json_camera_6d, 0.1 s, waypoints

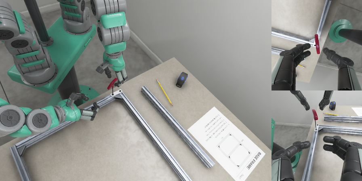R -178 47 748, 54 -21 82, 72 62 -31, 30, tips 0 -24 129, 12 23 131, -12 23 130. L -92 -49 769, -9 56 82, -76 -58 31, 33, tips 0 25 146, 12 -24 146, -12 -24 147. Camera 786, 11 -55 -83
{"right": {"position": [-0.178, 0.047, 0.748], "rotation": [0.436, -0.758, -0.486, 0.723, 0.616, -0.313], "gripper": 0.030, "thumb": [0.000, -0.024, 0.129], "index": [0.012, 0.023, 0.131], "middle": [-0.012, 0.023, 0.130]}, "left": {"position": [-0.092, -0.049, 0.769], "rotation": [-0.649, 0.593, -0.477, -0.755, -0.578, 0.309], "gripper": 0.033, "thumb": [0.000, 0.025, 0.146], "index": [0.012, -0.024, 0.146], "middle": [-0.012, -0.024, 0.147]}}

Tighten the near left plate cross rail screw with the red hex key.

{"right": {"position": [-0.178, 0.047, 0.749], "rotation": [0.436, -0.758, -0.486, 0.723, 0.616, -0.313], "gripper": 0.030, "thumb": [0.000, -0.024, 0.129], "index": [0.012, 0.023, 0.131], "middle": [-0.012, 0.023, 0.130]}, "left": {"position": [-0.092, -0.050, 0.769], "rotation": [-0.516, 0.682, -0.519, -0.852, -0.472, 0.227], "gripper": 0.033, "thumb": [0.000, 0.025, 0.146], "index": [0.012, -0.024, 0.146], "middle": [-0.012, -0.025, 0.147]}}
